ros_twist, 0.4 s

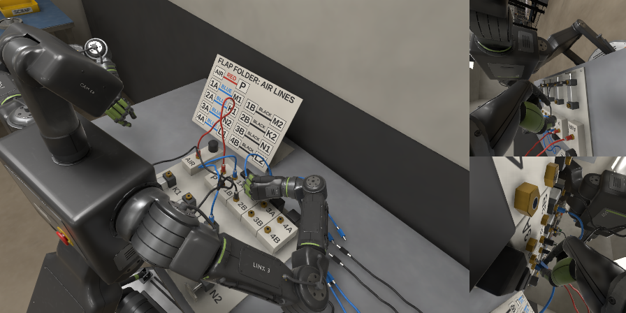R 424 -150 81, 35 84 -41, -92 38 -1, 0, tips 16 37 124, 18 57 125, 7 45 62, -10 43 56, -22 42 51. L 292 237 211, 31 -53 -79, 86 50 0, 13, tips 15 -27 124, 15 -67 125, 6 -44 74, -10 -41 66, -21 -39 60. Base. Camera -120 -462 826, 58 40 -71, 61 -79 6

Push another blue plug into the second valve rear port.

right_twist: {linear: {x: -0.007, y: -0.013, z: 0.007}, angular: {x: -0.02, y: -0.03, z: 0.03}}
right_gripper: {position: 0.000}
right_thumb: {thumb_x: 0.004, thumb_y: 0.019, thumb_z: -0.011}
right_index: {index_x: 0.004, index_y: -0.020, index_z: -0.011}
right_middle: {middle_x: 0.000, middle_y: 0.000, middle_z: 0.003}
right_ring: {ring_x: 0.000, ring_y: 0.000, ring_z: 0.000}
right_little: {little_x: 0.000, little_y: 0.000, little_z: 0.000}
left_twist: {linear: {x: 0.000, y: 0.001, z: 0.000}, angular: {x: 0.00, y: 0.00, z: 0.00}}
left_gripper: {position: 0.013}
left_thumb: {thumb_x: 0.000, thumb_y: 0.000, thumb_z: 0.000}
left_index: {index_x: 0.000, index_y: 0.000, index_z: 0.000}
left_middle: {middle_x: 0.000, middle_y: 0.000, middle_z: 0.000}
left_ring: {ring_x: 0.000, ring_y: 0.000, ring_z: 0.000}
left_little: {little_x: 0.000, little_y: 0.000, little_z: 0.000}
cmd_vel: {linear: {x: 0.000, y: 0.000}, angular: {z: 0.000}}
